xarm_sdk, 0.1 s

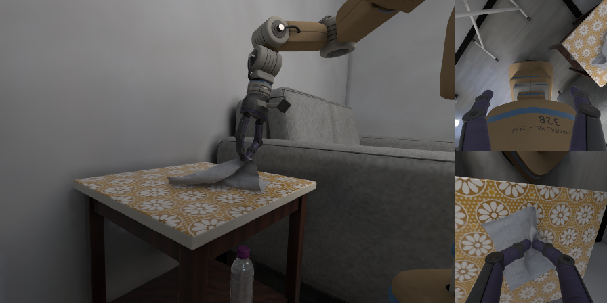R 287 -482 577, 19 17 -97, 69 68 25, 0, tips 0 -8 146, 0 9 147. L 284 -10 919, 0 0 -100, 0 -100 0, 126, tips 0 75 146, 0 -74 147. Camera 386 98 650, -9 -99 -11, -100 9 3
right.set_servo_cartesian([287.2, -481.7, 577.3, 165.4, 0.8, 134.6])
right.set_gripper_position(0)
right.move_thumb(0.0, -7.8, 145.6)
right.move_index(0.0, 8.6, 146.6)
left.set_servo_cartesian([284.0, -9.6, 918.7, 180.0, 0.3, 0.0])
left.set_gripper_position(850)
left.move_thumb(0.0, 74.6, 146.0)
left.move_index(0.0, -74.0, 146.5)

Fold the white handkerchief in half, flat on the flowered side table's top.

right.set_servo_cartesian([269.2, -494.9, 569.7, 161.1, 0.5, 127.1])
right.move_thumb(0.0, -6.9, 145.3)
right.move_index(0.0, 7.7, 145.9)
left.set_servo_cartesian([283.9, -9.7, 918.7, 180.0, 0.2, 0.0])
